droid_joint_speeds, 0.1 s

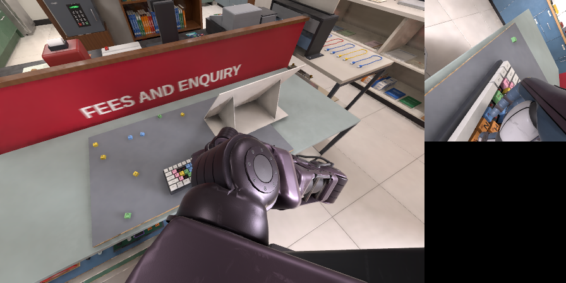R joints -55 22 41 139 59 -66 -56, 189 -323 64, 8 -28 -96, 74 66 -13, 14, tips 13 21 105, 13 58 106, 5 37 62, -9 34 55, -18 33 50. Torso joints 663. Base. Head -72 54. Camera 70 -72 624, 18 -55 -81, -95 -30 0

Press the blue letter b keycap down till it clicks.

[0.00, 0.00, 0.00, 0.00, 0.00, 0.00, 0.00, 0.83, 0.000, 0.000, 0.000, 0.000, 0.000, 0.000, 0.000, 0.000, 0.000, 0.000, 0.000, 0.000, 0.000, 0.000, 0.000, 0.000, 0.000, 0.000, 0.00, 0.00, 0.00]
